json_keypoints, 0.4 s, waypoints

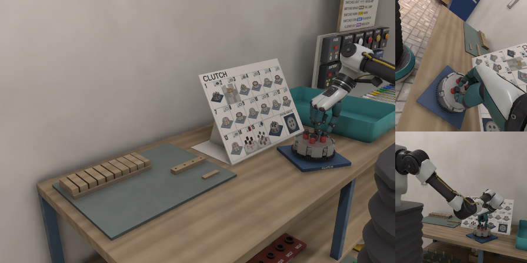R 472 -397 102, 1 -1 -100, 37 93 0, 10, tips 14 29 124, 15 64 126, 6 43 74, -10 40 66, -22 39 60. Base. Camera -14 593 512, 68 -63 -37, -68 -73 -1
{"arm": {"points": [470.2, -396.0, 222.0, 466.2, -411.1, 102.1, 477.3, -383.4, 101.9], "thumb": [14.5, 28.9, 124.3], "index": [15.4, 64.1, 125.5], "middle": [6.5, 43.4, 74.4], "ring": [-9.5, 40.1, 65.8], "little": [-21.6, 39.2, 59.9]}, "base": [0.0, 0.0, 0.000]}

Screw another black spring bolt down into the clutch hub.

{"arm": {"points": [471.8, -395.1, 220.7, 471.1, -410.3, 100.8, 473.6, -380.3, 100.7], "thumb": [14.6, 29.0, 124.3], "index": [14.7, 64.1, 125.4], "middle": [6.4, 43.4, 74.6], "ring": [-9.5, 40.3, 65.3], "little": [-21.5, 39.2, 60.0]}, "base": [0.0, 0.1, 0.000]}
